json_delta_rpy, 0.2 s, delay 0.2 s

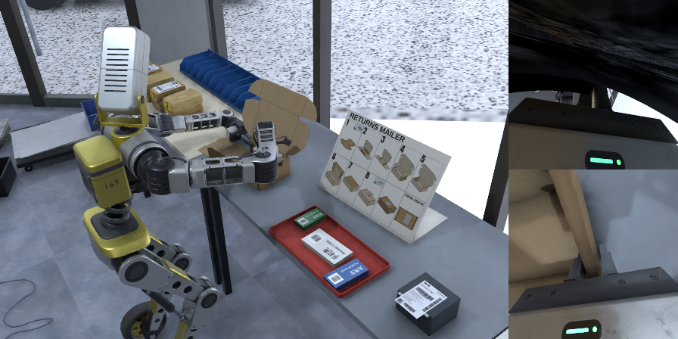R 486 -115 832, 0 0 -100, 12 -99 0, 24. L 561 110 845, 1 -99 -15, 100 1 -3, 6. Base. Camera -350 -1436 1948, 42 71 -57, 83 -55 -7

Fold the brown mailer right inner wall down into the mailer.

{}
